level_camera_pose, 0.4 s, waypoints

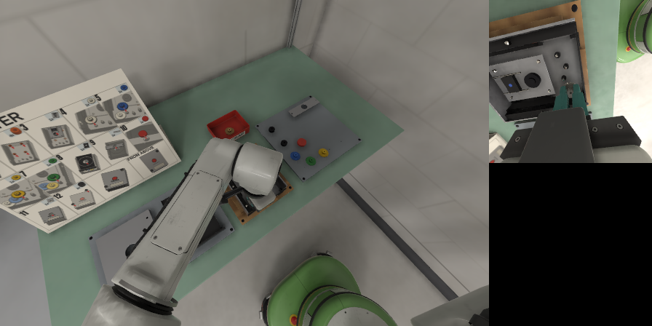R 27 512 131, 0 100 0, 56 0 -83, 12. Base. Head -34 64. Camera 544, 0 90 44, 100 0 0
R507628283500600500556500417012 B500500500 E500500

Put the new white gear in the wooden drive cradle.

R507629282500600500556500417008
